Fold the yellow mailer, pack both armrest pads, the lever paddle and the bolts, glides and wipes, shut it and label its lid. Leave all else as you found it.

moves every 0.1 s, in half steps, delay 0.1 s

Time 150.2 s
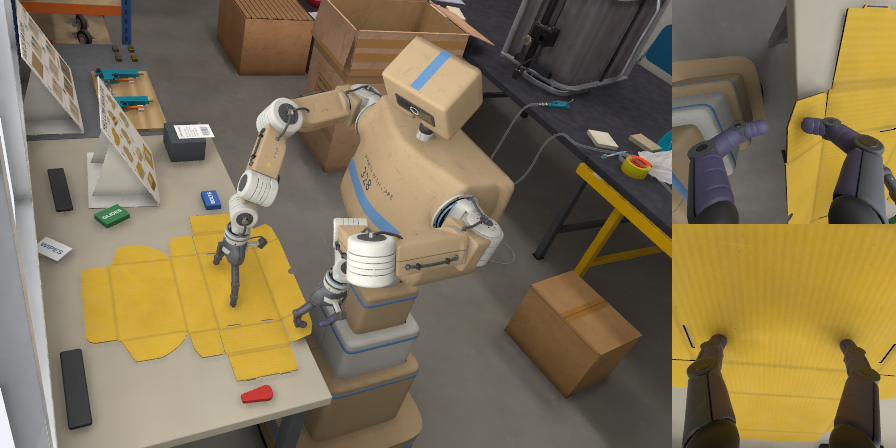C539 R487779517491600496542500409126t500424645i500575646e505685567 L545779489482598494409481464034t500526631i500476630e556681451

Lt500498499
L500500503
Ri500483505 L492492496t500498500
L476476485t500498500
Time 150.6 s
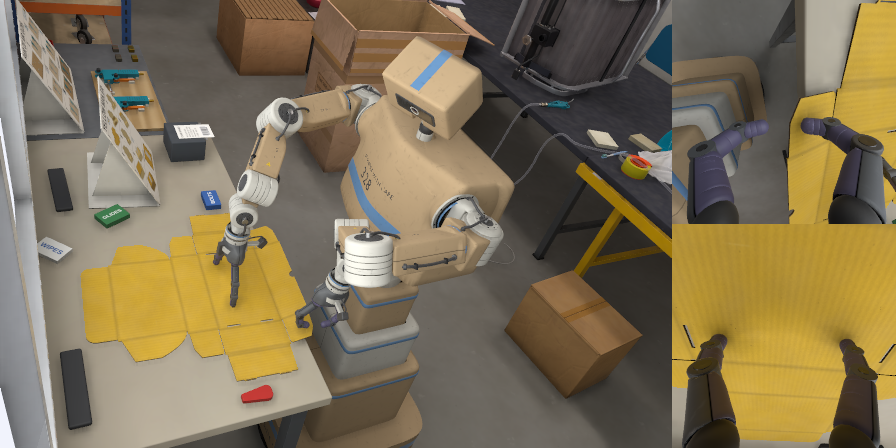C539 R487779517491600496542500409126t500424646i500575646e505685567 L546780490482598494409481464033t500526630i500476630e555682451

Rt500517505 L464472492
L458482517t500500501
Rt500517506i500482506 L455492536500500503500t500501500
L456498541t500501500
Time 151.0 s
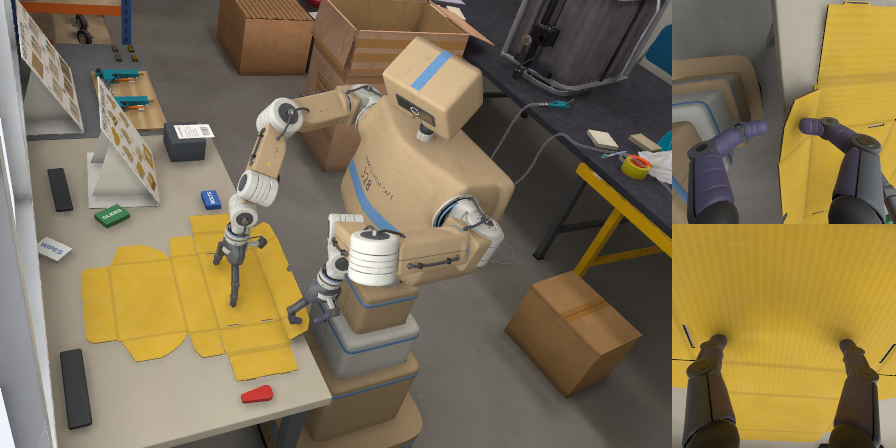C539 R487779517492600496542500409126t500424645i500575646e504685567 L539776490482598494409481464032t500524630i500476630e556678451

L459496546t500501500
L466492551
Rt500517505 L474492545
Ri500481505 L486494528
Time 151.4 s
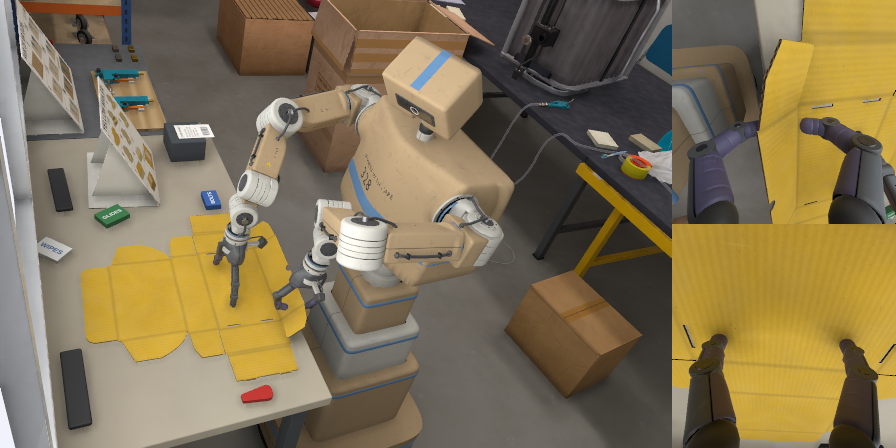C539 R487779517491600496542500409126t500424646i500575646e505685567 L530775500481598494409480464033t500525630i500476630e551679461

L492496513
L496498508
Ri500480506
hold
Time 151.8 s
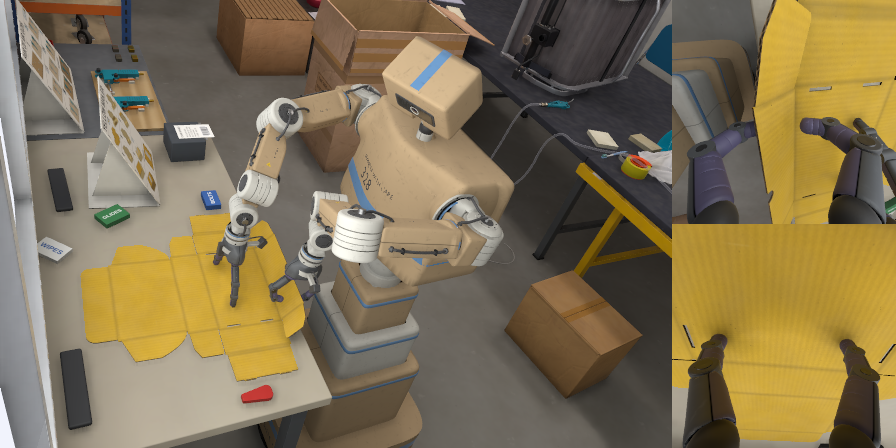C539 R487779517491600496542500409126t500424646i500575646e505685567 L528775504481598494409480464033t500525630i500475630e550679464

hold
L494490495501484502500e502490499
L484482489505470504500t500503500i500497500e505484494
Ri500479507 L480482487507464502500e506490488
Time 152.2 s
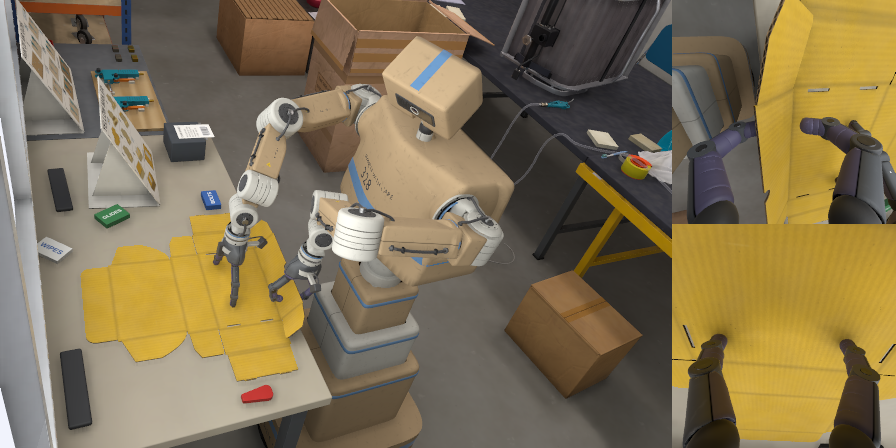C539 R487779517491600496542500409126t500424646i500575646e505685567 L528774503480598493411479459033t500525630i500475631e550678464

L478484487507464500500t500506500i500494500
L478488487509464498500t500505500i500494500
Rt500518505i500478506 L480492487509464498500t500505501i500494500
L488492487509464498500t500505503i500493504
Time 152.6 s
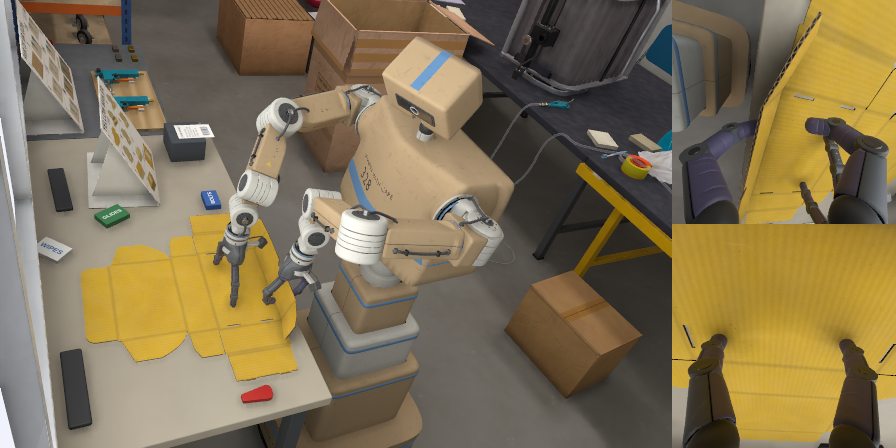C539 R487779517491600496542500409126t500424646i500575646e505685567 L522771500482598494428483433047t500531630i500467631e551677461

Ri500478506 L493490488507462500500t500504504i500491509
Rt500518506 L499492488506464501500t500507509i500491511
L504492489506464501500t500504507i500495509e506492491
Rt500519506i500478506 L508494491506464501500t500506509i500495509e505488494
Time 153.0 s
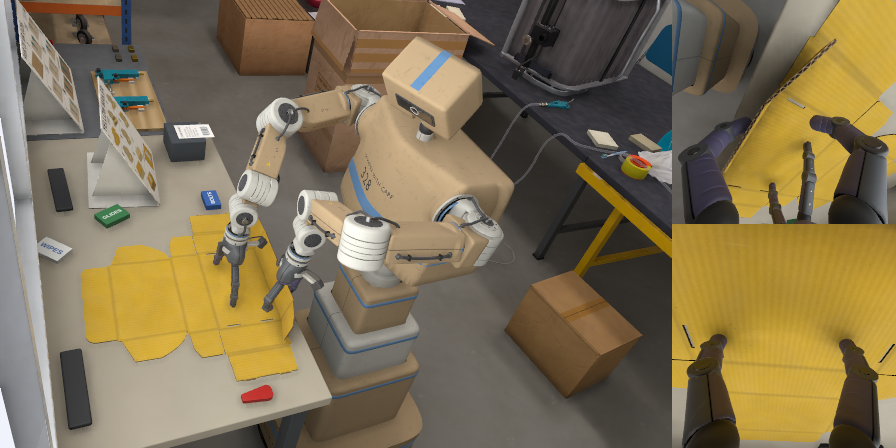C539 R487779517492600496542500409126t500424646i500575646e505685567 L521770497484599495449487415067t500538637i500454641e552678458

L510494493504462502500i500499507e504498492
Ri500477506 L511498494504464502500t500503505i500500506e505506486
L511500494504464502500i500503504e504496492
L512502496504464502500t500501502i500505503e503486498
